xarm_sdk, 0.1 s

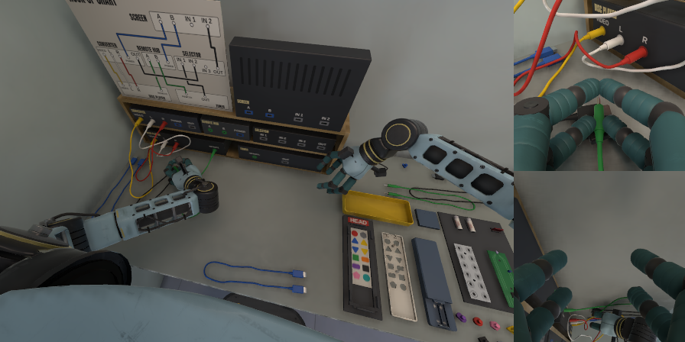R 501 -70 916, -7 50 -87, -99 -13 0, 50, tips 18 -33 131, 19 33 131, -19 33 131, -19 -33 131. L 452 413 843, 49 81 -32, 85 -52 -4, 0, tips 19 6 131, 19 -6 131, -19 -10 131, -19 11 132. Base. Head 17 54. Camera 123 22 1422, 55 17 -82, 29 -96 0
right.set_servo_cartesian([500.7, -70.1, 916.1, 179.9, 30.1, -82.3])
right.set_gripper_position(381)
right.move_thumb(18.3, -33.3, 130.9)
right.move_index(18.6, 33.0, 131.1)
right.move_middle(-18.6, 32.9, 131.2)
right.move_ring(-18.6, -32.6, 131.2)
left.set_servo_cartesian([451.8, 413.0, 842.6, -172.4, -71.1, 51.2])
left.set_gripper_position(0)
left.move_thumb(18.5, 6.1, 130.6)
left.move_index(18.6, -6.1, 130.6)
left.move_middle(-18.6, -10.4, 131.4)
left.move_ring(-18.6, 10.6, 131.7)
base.move(0.0, 0.0, 0.0)
head.move(17.1, 54.5)

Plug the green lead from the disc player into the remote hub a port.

right.set_servo_cartesian([500.9, -70.2, 916.0, 179.9, 30.0, -82.3])
right.set_gripper_position(382)
right.move_thumb(18.2, -32.8, 131.2)
right.move_index(18.6, 33.3, 131.1)
right.move_middle(-18.6, 32.9, 131.3)
right.move_ring(-18.6, -33.0, 131.2)
left.set_servo_cartesian([453.3, 411.1, 842.6, -168.4, -69.5, 36.4])
left.move_thumb(18.5, 2.0, 128.9)
left.move_index(18.6, 0.5, 127.9)
left.move_middle(-18.6, -2.2, 128.0)
left.move_ring(-18.6, 2.1, 127.9)
base.move(0.1, 0.0, 0.0)
